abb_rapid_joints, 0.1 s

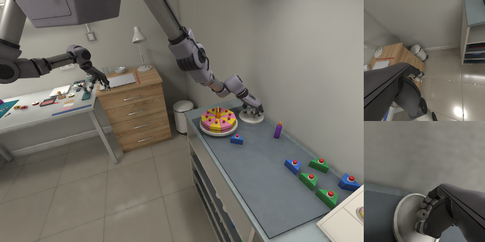R joints 19 14 28 -35 -40 97, 443 -518 32, 0 0 -100, 26 -97 0, 34, tips 15 23 124, 23 71 126, 5 72 125, -11 40 66, -27 38 59. L joints -46 13 135 6 -72 6, 167 305 212, -33 4 -94, -94 5 34, 96, tips 15 12 123, 26 -105 124, 5 -106 125, -16 -106 122, -40 -102 103. Torso joints 718. Base. Camera -419 -599 604, 69 43 -58, 46 -88 -11
T_ROB_R: MoveAbsJ [19.1,13.9,28.0,-34.8,-40.3,97.3], vmax, fine, tool0;
T_ROB_R: g_MoveTo 33.9;
T_ROB_R: Set_thumb [14.9,22.5,124.5];
T_ROB_R: Set_index [22.7,71.3,125.5];
T_ROB_R: Set_middle [5.0,71.7,124.9];
T_ROB_R: Set_ring [-11.3,40.1,65.8];
T_ROB_R: Set_little [-27.1,37.8,59.1];
T_ROB_L: MoveAbsJ [-45.9,12.6,135.3,5.7,-71.6,5.8], vmax, fine, tool0;
T_ROB_L: g_MoveTo 96.0;
T_ROB_L: Set_thumb [15.0,12.0,123.1];
T_ROB_L: Set_index [25.9,-105.4,124.4];
T_ROB_L: Set_middle [5.0,-106.2,125.3];
T_ROB_L: Set_ring [-16.1,-106.3,121.7];
T_ROB_L: Set_little [-39.7,-102.0,103.2];
Set_torso [717.9];
Set_base [0.0,0.0,0.0];

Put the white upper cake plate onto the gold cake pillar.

T_ROB_R: MoveAbsJ [19.2,14.1,27.6,-34.9,-40.1,97.4], vmax, fine, tool0;
T_ROB_R: g_MoveTo 34.1;
T_ROB_R: Set_thumb [15.0,22.3,124.5];
T_ROB_R: Set_index [22.9,71.3,125.5];
T_ROB_R: Set_ring [-11.5,40.6,66.0];
T_ROB_R: Set_little [-27.4,38.1,59.3];
Set_base [-0.2,-0.1,0.0];
